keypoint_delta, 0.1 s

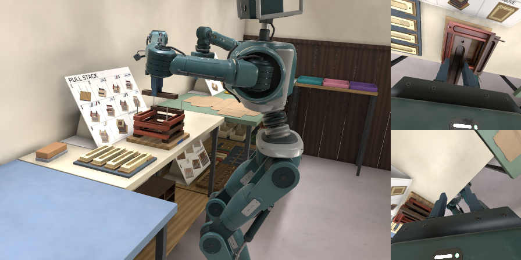R 45 260 1698, 0 100 1, 86 0 51, 45. L -137 281 1359, 0 100 0, 39 0 92, 30. Base. Camera 493, 2 30 95, 100 -6 0

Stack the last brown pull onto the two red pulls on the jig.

R500500500 L496501496496500491504500511 B500500500
